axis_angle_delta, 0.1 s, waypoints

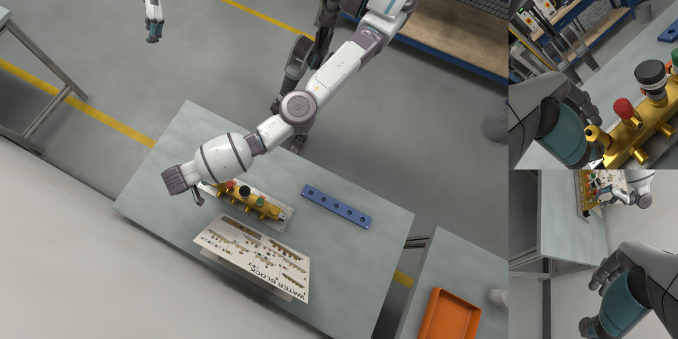R 417 -595 268, 40 -29 -87, 58 82 -1, 48, tips 22 24 153, 30 92 155, 6 92 154. L 749 -28 133, -1 -1 -100, 99 -14 -1, 24, tips 21 -35 152, 34 -77 154, 9 -81 155. Camera 925 260 1219, -26 -15 -95, -56 83 2

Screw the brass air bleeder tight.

right position: -0.1 0.0 0.0; thumb: 0.0 0.0 0.0; index: 0.0 0.0 0.0
left position: 0.0 -0.1 0.0; rotation: 0.50 -0.59 0.63 0.5; gripper: 0.9; thumb: -0.1 -2.3 -0.7; index: -0.2 0.9 -0.3; middle: 0.0 1.5 -0.6
